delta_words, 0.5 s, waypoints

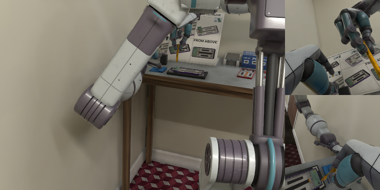R 183 309 1443, -7 100 -1, -93 -7 -35, 0, tips 23 48 152, 25 71 154, 9 56 79. L 96 349 1527, 44 36 82, 4 91 -42, 12, tips 22 -35 154, 23 -82 155, 9 -54 92. Base. Camera 1254, 1 37 93, 100 -3 0

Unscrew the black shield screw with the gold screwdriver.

R left 1 down 1 ccw 17t504516494i502484494m500500500 L right 0 open 1t500500500i500500500m500500500 B500500500
